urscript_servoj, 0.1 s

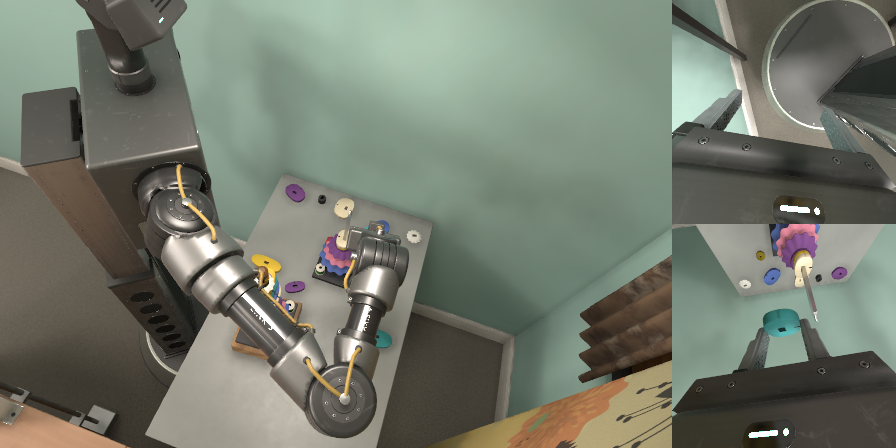R joints 70 67 -69 129 -56 -4 88, 466 -247 1090, 33 57 -76, -87 50 0, 44. L joints -43 4 -15 80 -1 -17 131, 44 164 578, 30 -22 -93, -86 -48 -16, 110. Torso joints 847. Base. Camera 133 -687 1967, 25 48 -84, 94 -33 9
servoj([1.2166, 1.1684, -1.2054, 2.2546, -0.9728, -0.0739, 1.5280]) # right
rq_move(152) # right
servoj([-0.7511, 0.0754, -0.2585, 1.3901, -0.0260, -0.2984, 2.2788]) # left
rq_move(0) # left
set_torso([0.847])
set_base([0.000, 0.000, 0.0000])

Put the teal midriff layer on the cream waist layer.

servoj([1.2890, 0.9883, -1.2671, 2.3961, -1.0620, -0.3412, 1.8946]) # right
rq_move(158) # right
servoj([-0.7524, 0.0762, -0.2581, 1.3934, -0.0270, -0.3001, 2.2797]) # left
set_base([0.000, 0.000, 0.0003])
